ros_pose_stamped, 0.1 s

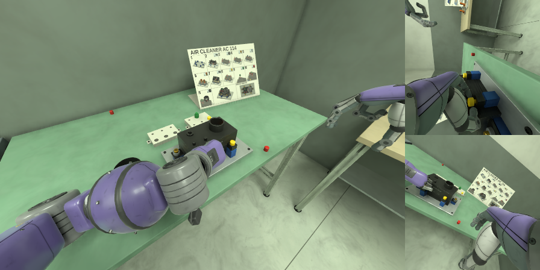R 438 -348 1052, 0 0 -100, 90 44 0, 75, tips 15 2 124, 24 92 125, 6 91 125, -10 40 66. L 480 2 922, 67 35 -66, -49 87 -3, 15, tips 16 -26 106, 17 -68 108, 6 -44 72, -10 -40 64. Base. Head 0 41. Camera 186 0 1267, 75 0 -66, 0 -100 0
right_pose: {position: {x: 0.4385, y: -0.3485, z: 1.0518}, orientation: {x: -0.528, y: -0.849, z: 0.000, w: 0.001}}
right_gripper: {position: 0.0746}
right_thumb: {thumb_x: 0.0148, thumb_y: 0.0019, thumb_z: 0.1244}
right_index: {index_x: 0.0239, index_y: 0.0917, index_z: 0.1254}
right_middle: {middle_x: 0.0062, middle_y: 0.0914, middle_z: 0.1254}
right_ring: {ring_x: -0.0099, ring_y: 0.0401, ring_z: 0.0658}
left_pose: {position: {x: 0.4798, y: 0.0024, z: 0.9224}, orientation: {x: -0.235, y: 0.880, z: 0.091, w: 0.402}}
left_gripper: {position: 0.0146}
left_thumb: {thumb_x: 0.0164, thumb_y: -0.0263, thumb_z: 0.1065}
left_index: {index_x: 0.0172, index_y: -0.0678, index_z: 0.1079}
left_middle: {middle_x: 0.0065, middle_y: -0.0439, middle_z: 0.0724}
left_ring: {ring_x: -0.0098, ring_y: -0.0403, ring_z: 0.0645}
base: {forward: 0.0000, left: 0.0000, turn_left: 0.000}
head: {pan: 0.002, tilt: 0.720}

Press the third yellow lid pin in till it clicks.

right_pose: {position: {x: 0.4385, y: -0.3483, z: 1.0520}, orientation: {x: -0.528, y: -0.849, z: 0.000, w: 0.001}}
right_gripper: {position: 0.0747}
right_thumb: {thumb_x: 0.0149, thumb_y: 0.0020, thumb_z: 0.1244}
right_index: {index_x: 0.0239, index_y: 0.0918, index_z: 0.1254}
right_middle: {middle_x: 0.0062, middle_y: 0.0915, middle_z: 0.1254}
right_ring: {ring_x: -0.0099, ring_y: 0.0401, ring_z: 0.0659}
left_pose: {position: {x: 0.4785, y: 0.0053, z: 0.9351}, orientation: {x: -0.235, y: 0.886, z: 0.090, w: 0.389}}
left_gripper: {position: 0.0148}
left_thumb: {thumb_x: 0.0168, thumb_y: -0.0264, thumb_z: 0.1066}
left_index: {index_x: 0.0170, index_y: -0.0680, index_z: 0.1078}
left_middle: {middle_x: 0.0065, middle_y: -0.0438, middle_z: 0.0743}
left_ring: {ring_x: -0.0098, ring_y: -0.0404, ring_z: 0.0649}
base: {forward: -0.0001, left: -0.0001, turn_left: 0.000}
